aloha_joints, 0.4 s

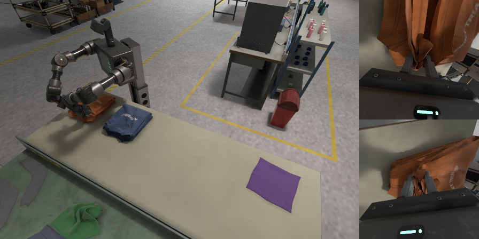R joints 96 -14 -143 56 -63 60 43, 499 -62 886, -51 -10 -86, -78 -38 50, 28. L joints 94 23 -120 99 -53 29 -79, 422 129 884, -44 -26 -86, -79 -34 51, 28. Torso joints 758. Base. Camera 597 1483 2016, -46 -52 -72, -76 64 2
[1.632, 0.405, -2.086, 1.723, -0.922, 0.502, -1.383, 0.25, 1.668, -0.247, -2.498, 0.984, -1.098, 1.046, 0.751, 0.25, 0.758, 0.000, 0.000, 0.000]

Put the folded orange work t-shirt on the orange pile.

[1.636, 0.403, -2.087, 1.718, -0.926, 0.506, -1.385, 0.25, 1.671, -0.253, -2.501, 0.979, -1.099, 1.049, 0.751, 0.25, 0.758, 0.000, 0.000, 0.001]
